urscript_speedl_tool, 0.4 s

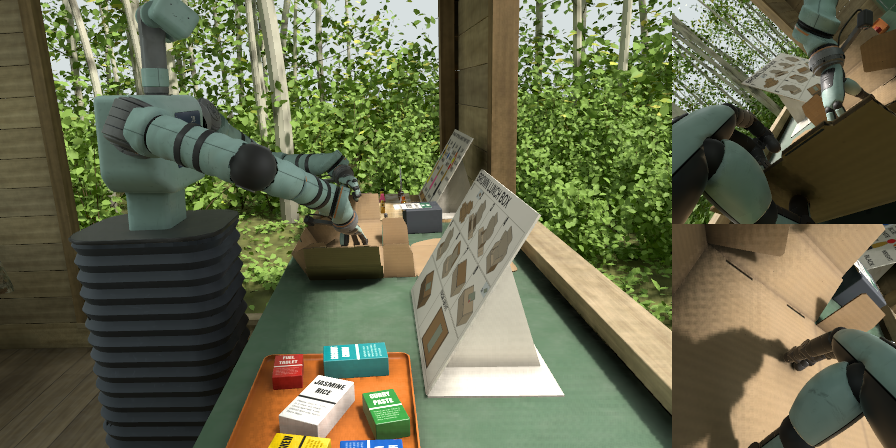R 21 422 1346, 2 100 2, 48 -3 88, 81, tips 13 -11 102, 18 89 104, 3 92 105. L 35 321 1534, 18 86 -47, -31 51 80, 28, tips 12 -11 91, 13 -67 91, 5 -37 62. Base. Camera 434, -1 24 97, 100 6 0

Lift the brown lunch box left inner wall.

speedl(in_tool([0.000, 0.000, 0.000, 0.00, 0.00, 0.00]), a=5) # right
rq_move(20) # right
set_thumb([0.000, 0.000, 0.000]) # right
set_index([0.000, 0.000, 0.000]) # right
set_middle([0.001, -0.006, -0.001]) # right
speedl(in_tool([0.056, -0.132, 0.015, -0.19, 0.00, 0.00]), a=5) # left
rq_move(175) # left
set_thumb([0.002, -0.002, 0.000]) # left
set_index([0.000, 0.000, 0.000]) # left
set_middle([0.000, 0.000, 0.000]) # left
set_base([0.000, 0.000, 0.000])
